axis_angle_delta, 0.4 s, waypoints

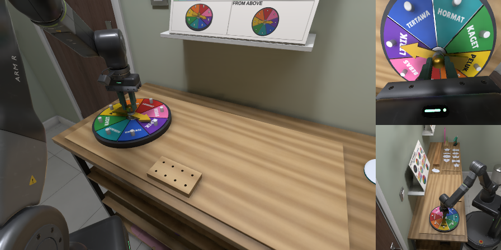R 275 492 82, 0 0 -100, -84 54 0, 27. Base. Camera 241 -153 444, 30 73 -61, 91 -41 -5

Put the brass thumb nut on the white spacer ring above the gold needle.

position: 0.0 0.0 -0.5; gripper: 0.0
base: 0.0 0.0 0.0
